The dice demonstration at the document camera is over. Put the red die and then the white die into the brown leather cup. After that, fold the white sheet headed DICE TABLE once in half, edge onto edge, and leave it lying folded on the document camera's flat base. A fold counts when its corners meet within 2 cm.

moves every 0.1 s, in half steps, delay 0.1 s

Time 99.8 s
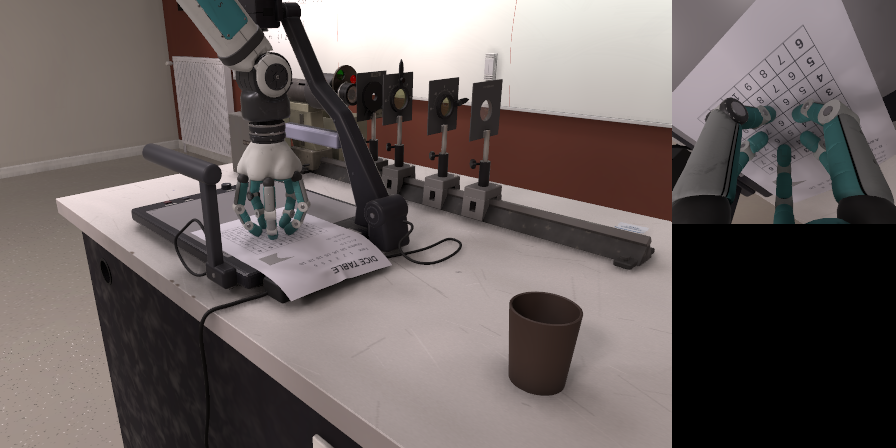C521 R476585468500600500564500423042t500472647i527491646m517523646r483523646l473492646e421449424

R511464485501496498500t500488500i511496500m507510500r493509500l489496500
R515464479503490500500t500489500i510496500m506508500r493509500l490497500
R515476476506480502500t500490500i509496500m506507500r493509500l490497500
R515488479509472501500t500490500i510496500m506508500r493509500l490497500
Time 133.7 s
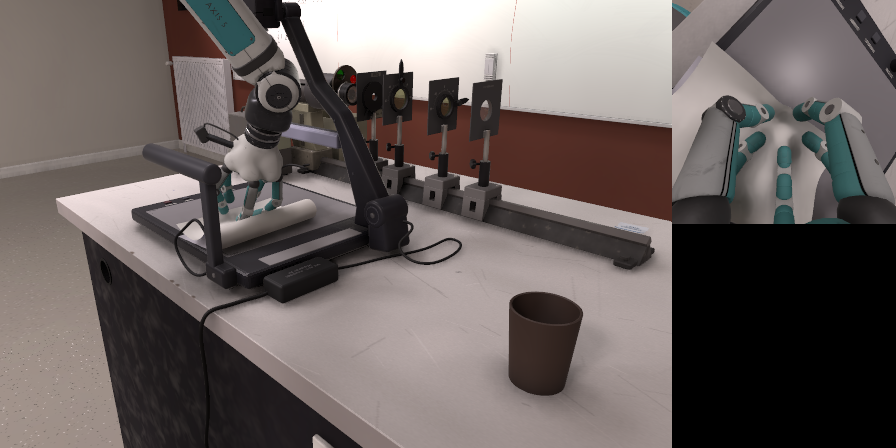C521 R459582485465589529583515554046t500469646i528491646m518525647r482525647l471490646e424453424

R497506498
R497502498
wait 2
Rl499501501
R497496498r498501501
R497490498503500502500
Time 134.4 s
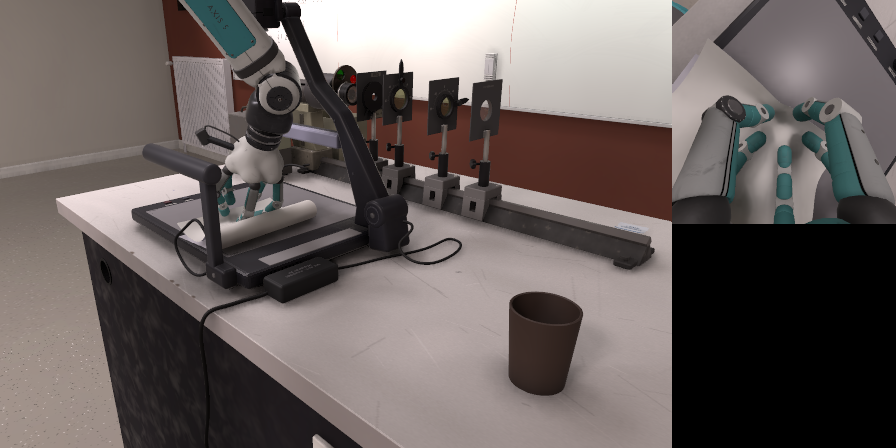C521 R459583485465589529583515554045t500469646i528491646m518525647r483524646l472490646e424454424

R498482496
R501478496503500502500r500500499
R501480496502500504500r501500500
R503488492
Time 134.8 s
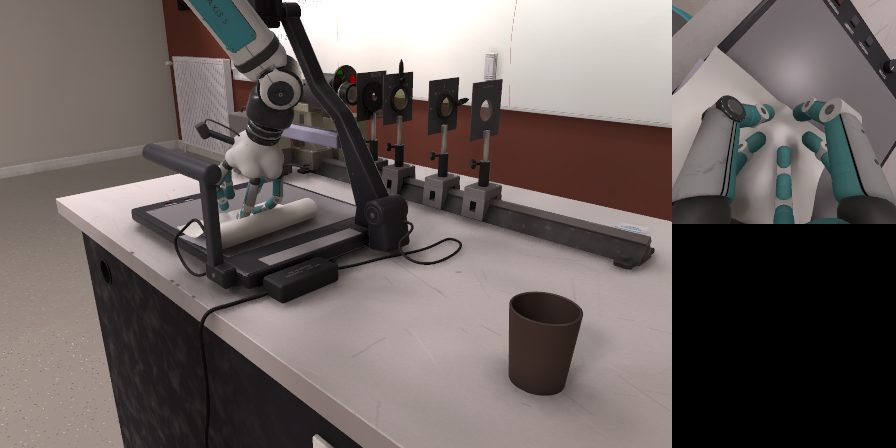C521 R459580485463588531582515555045t500469646i528491646m518525647r482525646l471491647e424452423

R507494487500498500500
R506496485
R506498485500498500500
R504502488500498500500
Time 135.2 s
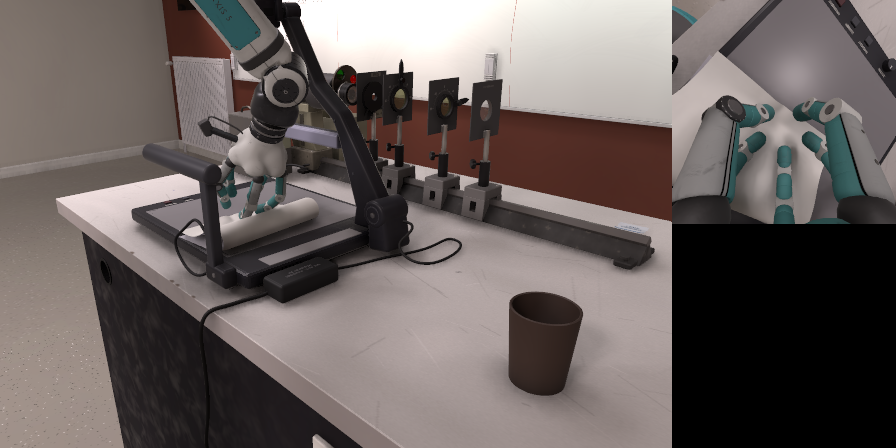C521 R461579482463588531582516555045t500469646i528491646m518525647r482525647l471491647e425452422

R502508494
R498512499500500497500
R496514499498500496500
R496514499498500496500
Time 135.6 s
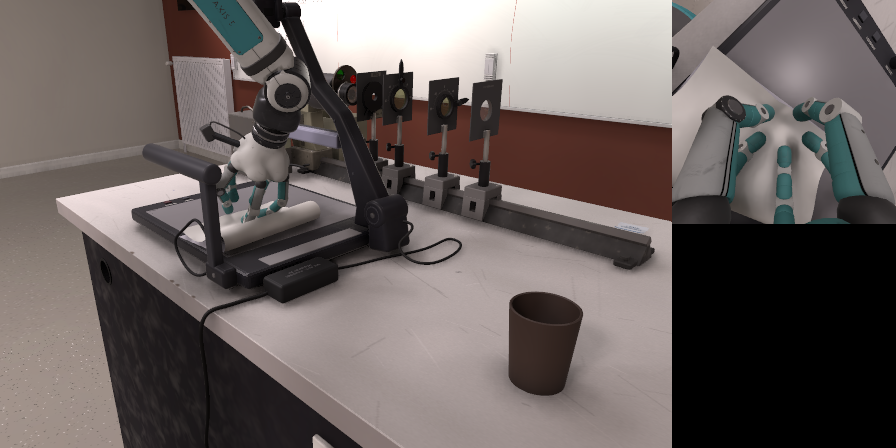C521 R462581482463588530581515556045t500469646i528491646m518525647r482525647l471491647e426453422

R497510498498500496500
R498504496
Rr499500500l499500500
Rr498500500
hold
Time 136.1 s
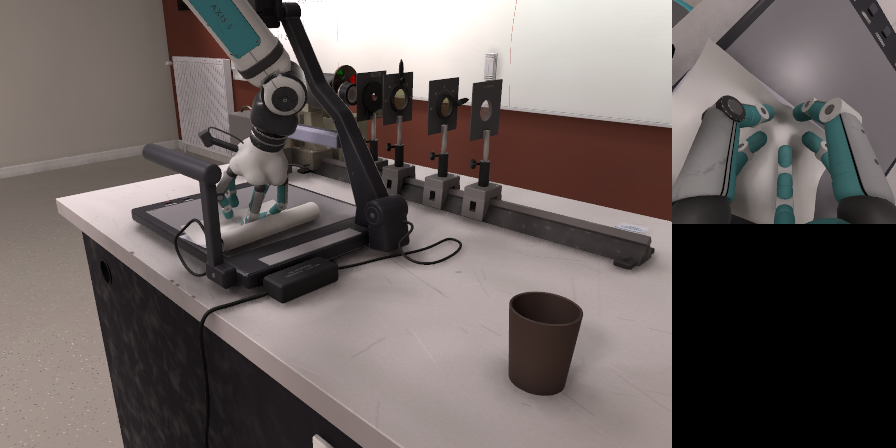C521 R462583482465589529582514556045t500469646i528491646m518525647r484525646l473491646e426454423

R495500496504500498500t500502500i498501500m499498500r500498500l501501500
R496500492510502490500i496501498m498496498r501497499l503501499
R495500489511504485500t500506498i490503496m494491496r505492497l508503497
R497500488505504489500t500511495i484505492m490486492r509486492l515506493
